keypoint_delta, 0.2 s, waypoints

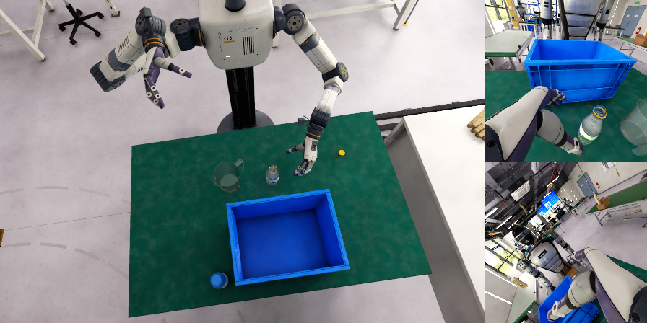R -238 678 525, 75 24 -62, -64 4 -77, 96, tips 15 -12 123, 21 106 124, 4 106 125, -13 107 122, -28 104 102. L 152 1161 484, -62 77 -16, -25 0 97, 94, tips 15 7 124, 21 -101 125, 4 -101 125, -13 -102 122, -28 -101 104. Camera 1350, -5 92 39, 100 6 0

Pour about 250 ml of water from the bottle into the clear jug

R500500500 L471540486522511523503511510t500500500i500500500m500500500r500500500l500500500
